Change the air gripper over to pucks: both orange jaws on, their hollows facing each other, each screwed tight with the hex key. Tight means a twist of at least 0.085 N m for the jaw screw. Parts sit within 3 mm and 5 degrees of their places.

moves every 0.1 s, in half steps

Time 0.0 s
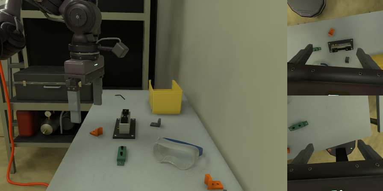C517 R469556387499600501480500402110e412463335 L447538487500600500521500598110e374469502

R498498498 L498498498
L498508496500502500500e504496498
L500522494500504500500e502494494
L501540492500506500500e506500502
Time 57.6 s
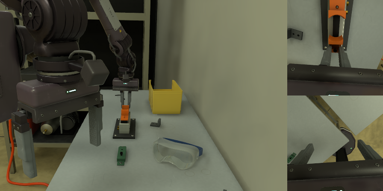C517 R471556336500600501439500421110e398463314 L482597506500600499400500502017e449465472

L496498500502440500500
L496498500502440500500
L498498498500440500500
L498498500500440500500
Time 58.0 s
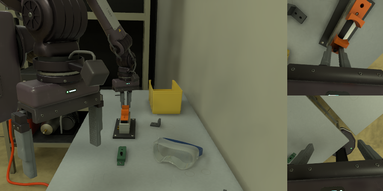C517 R471556336500600501439500421110e398463314 L482597506500600499410500457017e445466475

L498498500500440500500
L498498500500440498500
L498498500500440500500
L496498498500440500500
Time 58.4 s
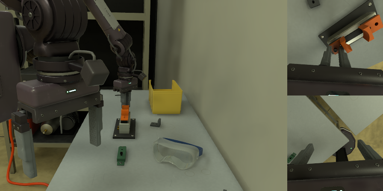C517 R471556336500600501439500421110e398463314 L482597506500600499444499417017e441467478

L498500498500442500500
L498500498500442500500
L498498500500440500500
L498498500502440500500
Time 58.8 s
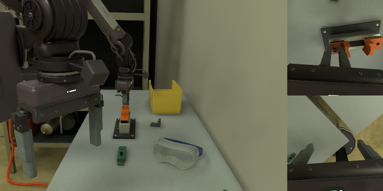C517 R472556336500600501439500421110e398463314 L483597506500600500487500401017e438469481

L498498500502440500500
L496498498500440500500
L496498500500440500500
L498498500500440500500
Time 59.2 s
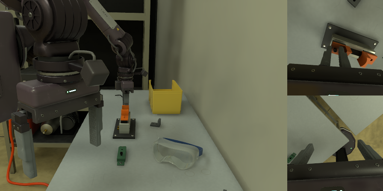C517 R472556336500600501439500421110e398463314 L482597507500600500527500404017e434471483

L498498500500440500500
L498498500500440500500
L498498500500440500500
L498498500500442500500
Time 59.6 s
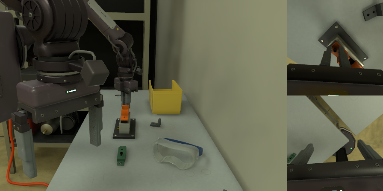C517 R472556336500600501439500421110e398463314 L483597507500600500572500430017e431473486

L498498500500442500500
L498498498500454500500
L496498498500478500500
hold
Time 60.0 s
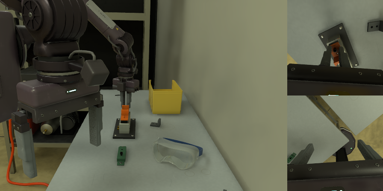C517 R471556336500600501439500421110e398463314 L482597507500600500588500452017e429475488

hold
L498498500
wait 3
L498498500500500500497
hold
hold
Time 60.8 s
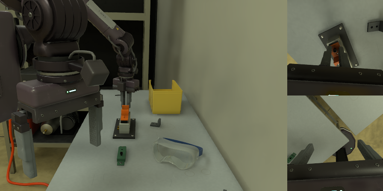C517 R471556336500600501439500421110e398463314 L483597507500600500587500452017e429475488

L496500498502500500497
hold
L498498500500500500497
hold
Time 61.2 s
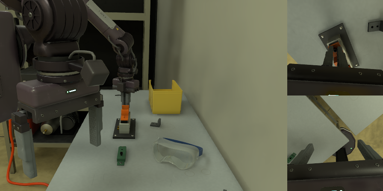C517 R471556336500600501439500421110e398463314 L482598507500600500587501452009e429475488

hold
hold
hold
L498498500
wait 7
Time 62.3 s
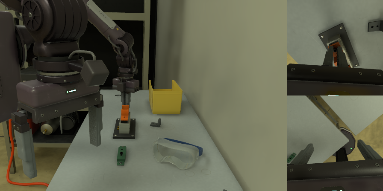C517 R471556336500600501439500421110e398463314 L482598507499600500587501452009e429475488

hold
hold
hold
hold
hold
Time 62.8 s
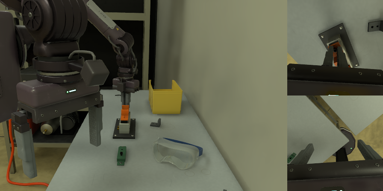C517 R471556336500600501439500421110e398463314 L482598507499600500587501452009e429475488

L498498500500518498500
L498498500500550498500
L496498500500570500500
L496498500500576500500
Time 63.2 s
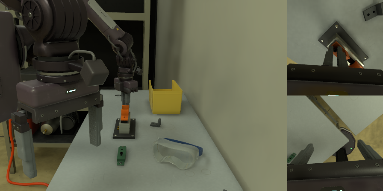C517 R471556336500600501439500421110e398463314 L482598507500600500568500426009e431473486

L496498500500578500500
L498498500500578500500
L498498498500578500500
L498498498500578498500
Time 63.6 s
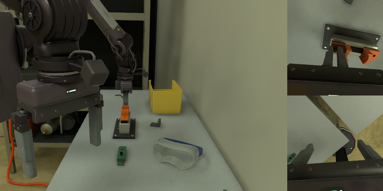C517 R471556336500600501439500421110e398463314 L482598506500600500506500400009e436470482

L498498500500576498500
L498498500500576500500
L498498500500578500500
L498498500500578500500
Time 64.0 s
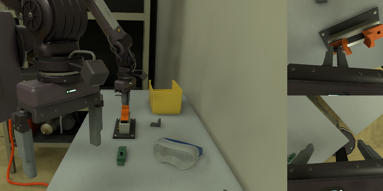C517 R472556336500600501439500421110e398463314 L482598506500600500456500410009e442467478

L498498500500576500500
L498498500500576500500
L498498498500578500500
L498498498500578500500
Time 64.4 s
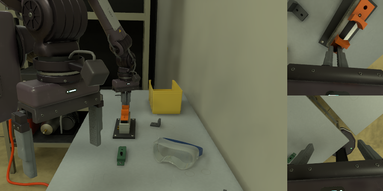C517 R472556336500600501439500421110e398463314 L482598506500600500413500451009e448465474

L498498498500578500500
L498498498500576500500
L498498498498576500500
L498498498498578500500
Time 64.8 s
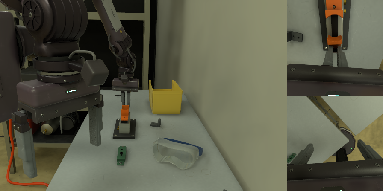C517 R472556336500600501439500421110e398463314 L482598506500600499401500516009e454465469

L498498500500578500500
L498498500500558500500
L498496500500526500500
L498496500500506498500
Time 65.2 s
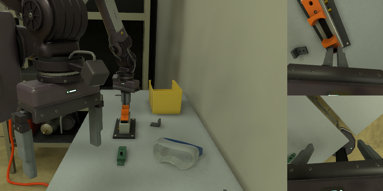C517 R472556336500600501439500421110e398463314 L482598506499600499413500549009e458465466

hold
hold
L498498500500500500507
hold
hold
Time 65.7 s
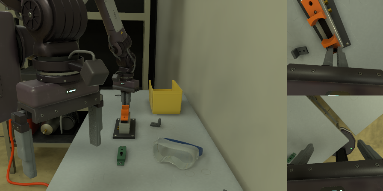C517 R471556336500600501439500421110e398463314 L482598506500600499413500549013e458465466

hold
hold
hold
L496498498
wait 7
